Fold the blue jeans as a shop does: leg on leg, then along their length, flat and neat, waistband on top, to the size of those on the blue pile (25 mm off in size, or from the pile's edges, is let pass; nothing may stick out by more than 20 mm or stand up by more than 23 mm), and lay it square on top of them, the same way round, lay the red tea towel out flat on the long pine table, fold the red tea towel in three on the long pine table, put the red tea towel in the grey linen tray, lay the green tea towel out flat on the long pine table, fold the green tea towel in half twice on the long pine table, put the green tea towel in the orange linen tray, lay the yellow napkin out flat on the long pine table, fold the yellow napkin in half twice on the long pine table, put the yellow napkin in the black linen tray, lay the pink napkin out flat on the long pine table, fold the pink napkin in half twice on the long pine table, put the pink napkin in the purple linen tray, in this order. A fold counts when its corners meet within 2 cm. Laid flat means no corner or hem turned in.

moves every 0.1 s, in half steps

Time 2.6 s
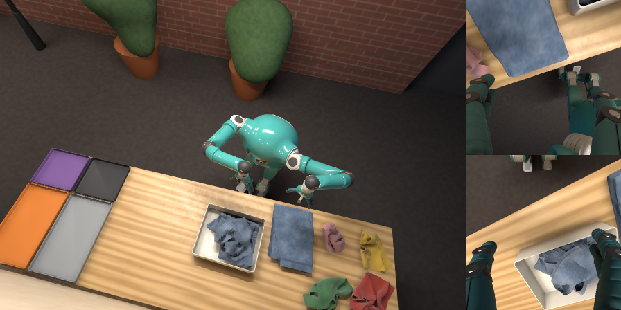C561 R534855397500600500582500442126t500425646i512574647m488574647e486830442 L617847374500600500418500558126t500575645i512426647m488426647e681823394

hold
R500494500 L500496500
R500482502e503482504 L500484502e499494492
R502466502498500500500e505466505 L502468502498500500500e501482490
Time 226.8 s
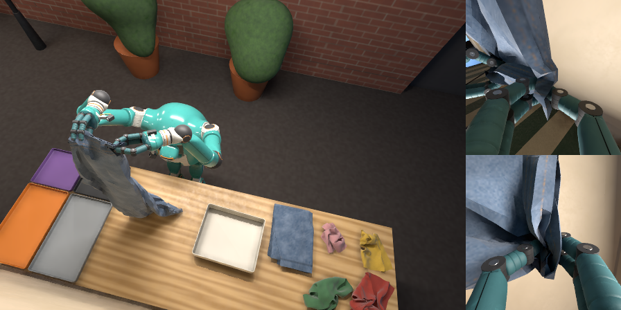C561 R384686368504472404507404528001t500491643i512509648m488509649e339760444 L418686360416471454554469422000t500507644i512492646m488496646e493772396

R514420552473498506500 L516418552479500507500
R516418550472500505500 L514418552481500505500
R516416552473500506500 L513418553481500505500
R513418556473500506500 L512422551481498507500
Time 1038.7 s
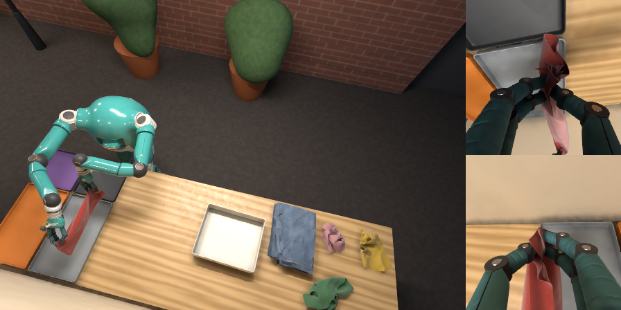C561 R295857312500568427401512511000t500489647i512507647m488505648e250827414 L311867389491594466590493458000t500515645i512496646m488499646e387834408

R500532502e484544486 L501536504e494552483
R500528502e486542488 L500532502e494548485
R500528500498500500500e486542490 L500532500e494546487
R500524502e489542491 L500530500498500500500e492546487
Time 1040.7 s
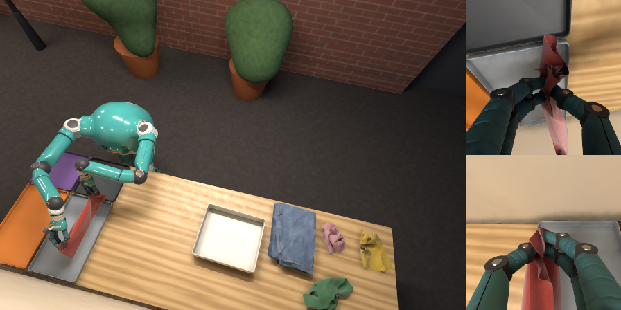C561 R294864310500566425401512511000t500489647i512507647m488505648e247842410 L310876387493594467591492458000t500515645i512496646m488499646e384847404

R482508458 L488502457512496498500e492468503
R482506460496500501500 L488502457512496498500e486468504
R484506460496500501500 L486504457510498499500e482472504
R482512460496500503500 L487508461510498499500e478486503
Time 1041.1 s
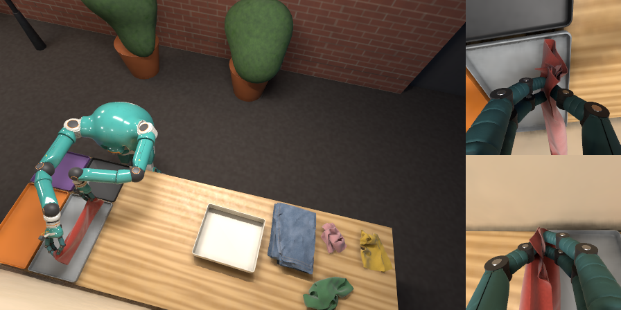C561 R290866301500565424401512510000t500489647i512507647m488505648e253843408 L307877378495597475591495460000t500515645i512496646m488499646e381841404

R488502467 L488502467508498499500e474492502
R491508479 L491506479506498499500
R495502491498500500500 L495500491502498500500
hold
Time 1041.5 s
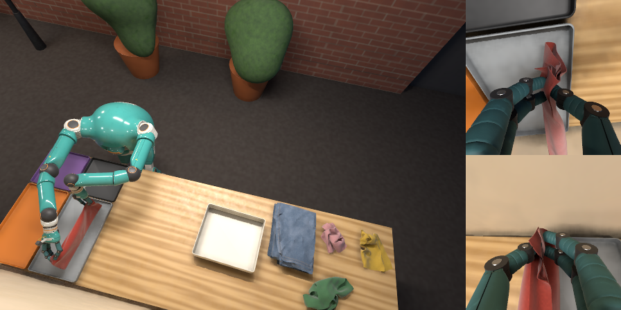C561 R288867295500564423401511510000t500489647i512507647m488505648e258844408 L305877373496598480592496461000t500515645i512496646m488499646e377840405

R500500500
hold
hold
hold
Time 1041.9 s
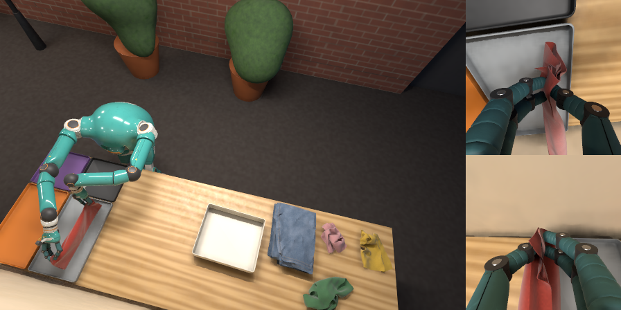C561 R288867295500563423401511510000t500489647i512507647m488505648e258844408 L305877373496598479592496461000t500515645i512496646m488499646e377840405

L500500500
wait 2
R504506497 L502506498
R509512495 L503510495
R517520490 L507514493502500500500
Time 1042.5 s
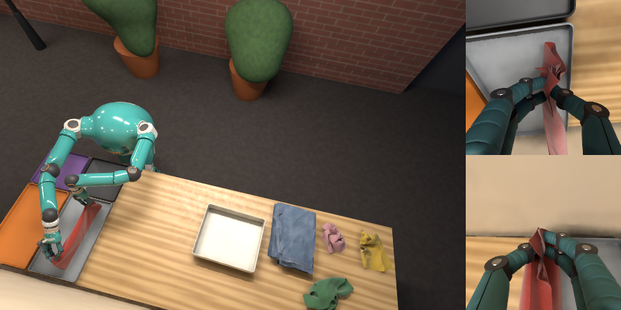C561 R289869295500563423401511510000t500489647i512507647m488505648e259845407 L305879372496598480592496461000t500515645i512496646m488499646e377841404

R520524485 L507518493504500499500
R518528485 L507524491
R515532490 L505528491504500499500
R505534495 L503530495
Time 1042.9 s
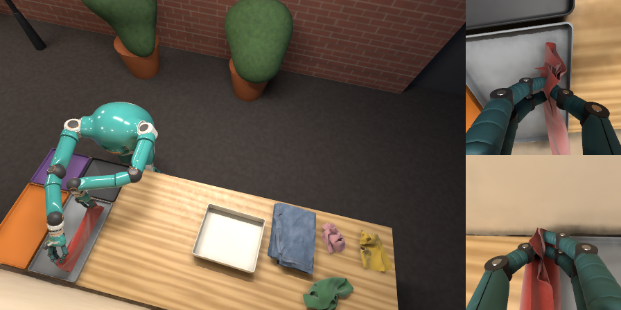C561 R293875292500563423401511510000t500489647i512507647m488505648e267847407 L307884370496598483592497461000t500515645i512496646m488499646e378843404

R496532501500498498500 L498528500504500497500
R482532504 L490524501
R471534506498498498500 L484524504504500499500
R463532507498496498500 L480524505
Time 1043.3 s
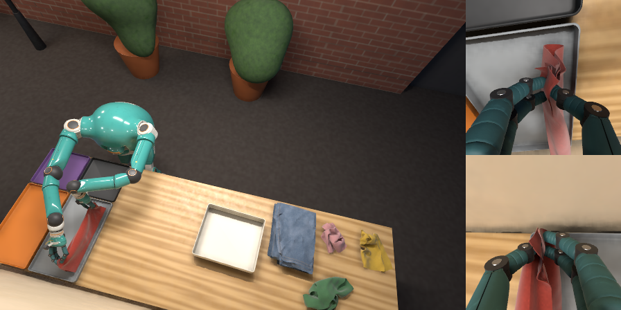C561 R289882293501563422401512508000t500489647i512507647m488505648e260851407 L305890371497599485592497461000t500515645i512496646m488499646e376846404

R461530509 L480522505502500500500
R465526509502498498500 L480522505502500500500
R469526510502498498500 L480522505504498499500
R469526508502498498500 L482522504
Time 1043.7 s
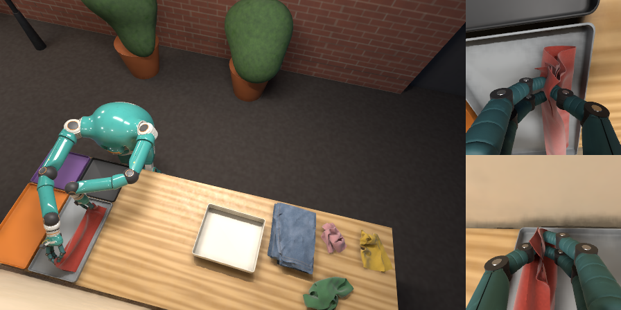C561 R281888295504563422401514506000t500489647i512507647m488505648e250855408 L300895372498599487592497461000t500515645i512496646m488499646e372849404

R467530507504498497500 L483520506502498500500
R469526506504498497500 L483520506502498500500
R469526506 L480520505504498499500
R469524506502498498500 L480518505
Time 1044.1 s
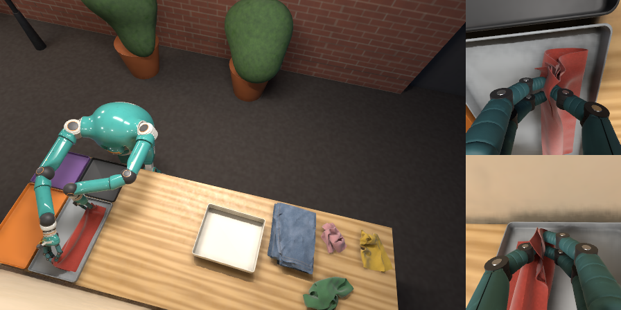C561 R274894296505565424401515506000t500489647i512507647m488505648e244858410 L296899373498599489593498463000t500515645i512496646m488499646e368851405

R467524509504498497500 L482518504502498500500
R471520508 L484518504502498500500
R475520505502500498500 L486514504502498500500
R482514502 L490510503
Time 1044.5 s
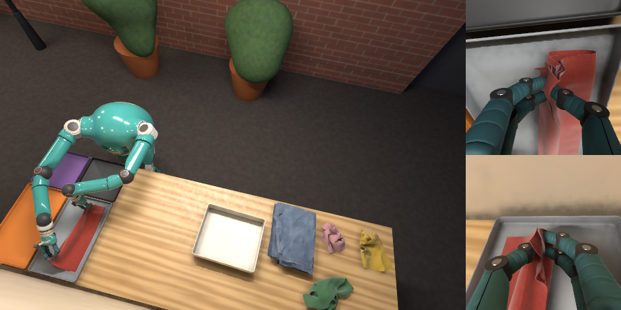C561 R268898298507566425402517505000t500489647i512507647m488505648e239861412 L293902374499600491593498464000t500515645i512496646m488499646e364853406

R486508502 L494506503
hold
hold
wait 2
L500500500502500500500
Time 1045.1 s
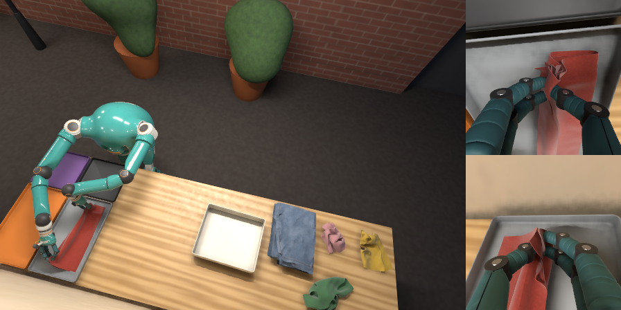C561 R267899298507566425402517505000t500489647i512507648m488505648e237861412 L293903374498600491593498464000t500515645i512496646m488499646e363853406

hold
hold
hold
hold
R494500501500498500500 L492500501
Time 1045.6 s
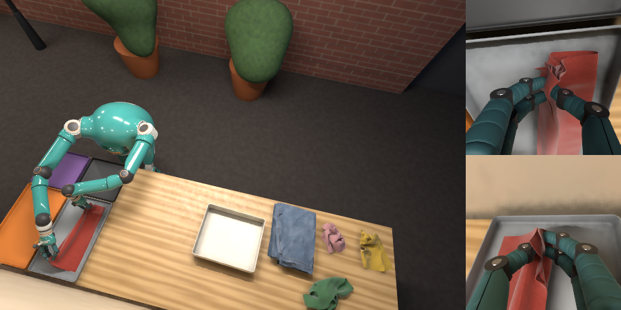C561 R267899298507566425402517505000t500489647i512507648m488505648e238861412 L293903374499600492593498464000t500515645i512496646m488499646e363853406

R488500502 L484500502500498500500
R476504503502500500500 L476502505
R471508506 L473504506502498500500
R471512506502500498500 L473506506502498500500
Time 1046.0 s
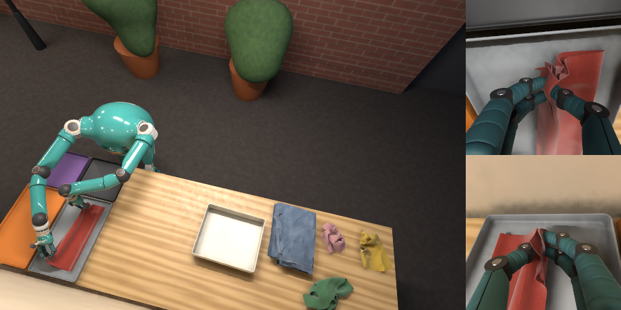C561 R262900299508567426402517505000t500489647i512507648m488505648e235861413 L287904375499600493594498465000t500515645i512496646m488499646e358853407

R475512505502498498500 L475508505502498500500
R476514503 L480510503502496500500
R476514501502500500500 L484510502
R478516501504500497500 L490510501502498500500
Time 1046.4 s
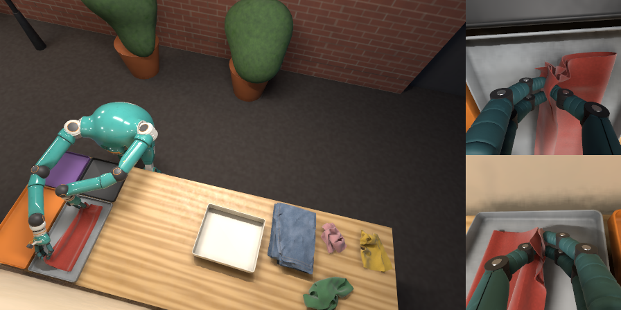C561 R257903300509568427402518505000t500489647i512507648m488505648e232863415 L283906376499600494594499467000t500515645i512496646m488499646e352853409

R482518504504498497500 L496512501504496499500
R484522504506500499500 L500520500506496499500
R484524504506500499500 L500524500508496499500
R490520503506500499500 L502520498506496499500
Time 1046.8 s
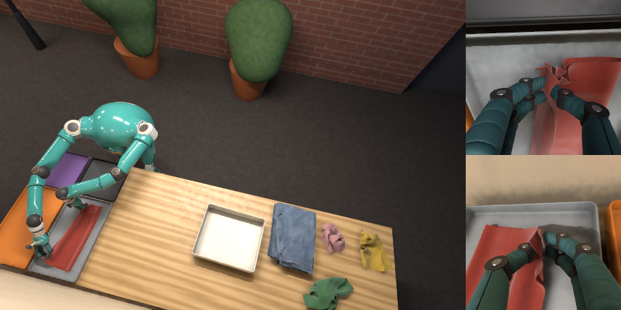C561 R253908301510571430402519505000t500489647i512507648m488505648e232864415 L283910376500600499595500470000t500515645i512496646m488499646e350855410

R490514503504500499500 L502514498504496499500
L502508500
hold
hold
hold
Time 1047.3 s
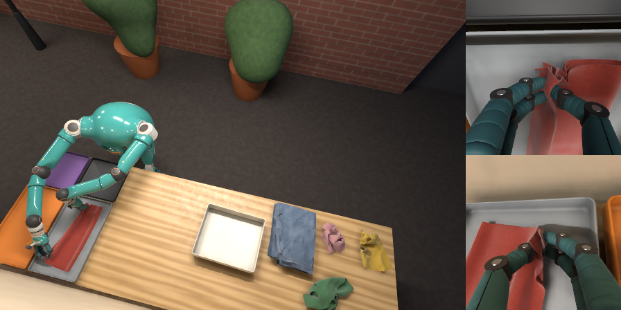C561 R253909301511572431402519505000t500489647i512507648m488505648e232865415 L283911375500600500596500471000t500515645i512496646m488499646e349856411

L496506501500498500500
L494510501500496500500
L492514501500496500500
L494514501500496500500
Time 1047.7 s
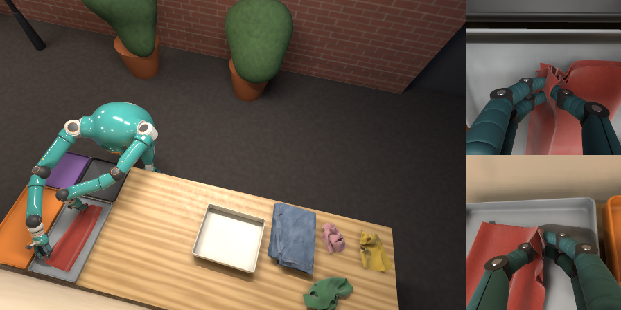C561 R253909301511572431402519505000t500489647i512507648m488505648e232865415 L282913376500600500596500473000t500515645i512496646m488499646e348857411

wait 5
L500504500
hold
L500502500
hold
hold
hold
hold
L496504501t500479489i500515492m500516491
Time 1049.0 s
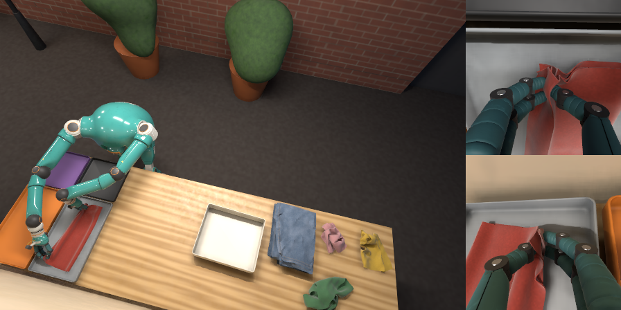C561 R253909301511572431402519505000t500489647i512507648m488505648e232865415 L282914376500600499596500474000t500515645i512496646m488499646e347857412

L492504501t500488495i500504497m500503496
L490502501t500500499i500491500m500489500
L488502502t500504501i500486501m500484501
L490502501t500506502i500486501m500484501
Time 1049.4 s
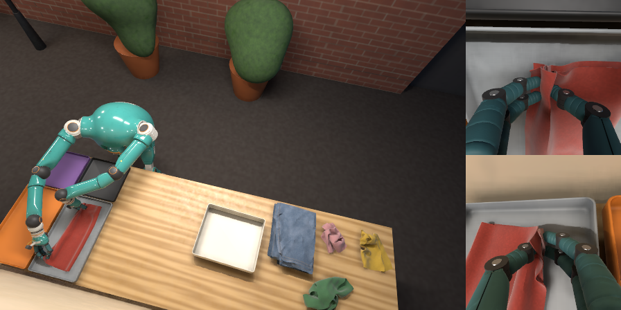C561 R253909301511572431402519505000t500489647i512507647m488505648e232865415 L280914376500600500596500474012t500516644i512487646m488488646e345857413

Lt500506502
Lt500504501
Lt500503501i500496500
Lm500500501
Lt500497499i500501499m500502499
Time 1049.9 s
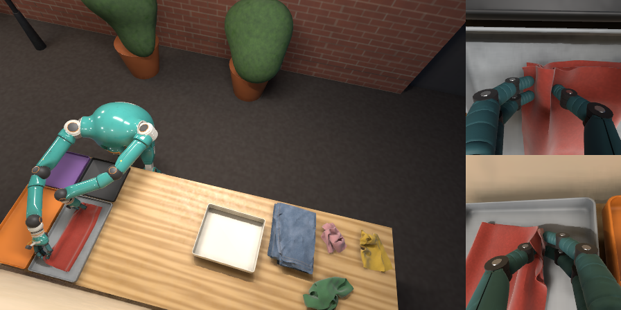C561 R253909301511571431402519505000t500489647i512507647m488505648e232865415 L279914376500600500596500474024t500521646i512479646m488480647e344857413

Lt500493498i500505499m500505499
Lt500489496i500508498m500507497
Lt500492497m500506498
L498500500t500497498i500503499m500503499
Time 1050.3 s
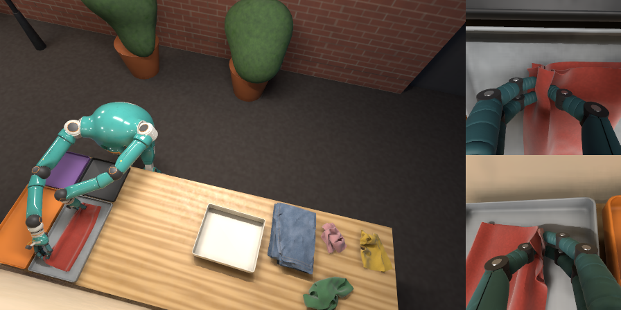C561 R253909301511572431402519505000t500489647i512507647m488505648e232865415 L279914376500600500596500474009t500512643i512485645m488486645e344857413

L494500503t500505501i500497501m500496501
L490498503t500513503i500491502m500489502
L488498502t500515503i500488502m500487502
L492500501
